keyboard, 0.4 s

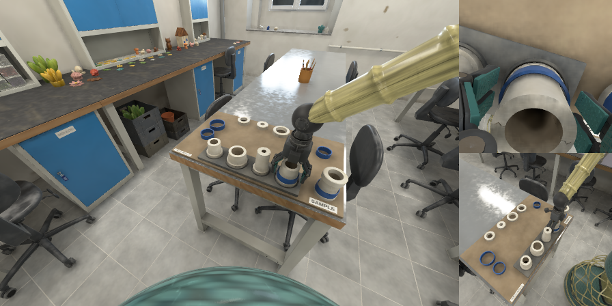R 223 475 419, 0 100 0, 88 0 -47, 95. Base. Camera 1401, 0 67 74, 100 0 0

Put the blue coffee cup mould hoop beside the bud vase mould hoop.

> f3 w1
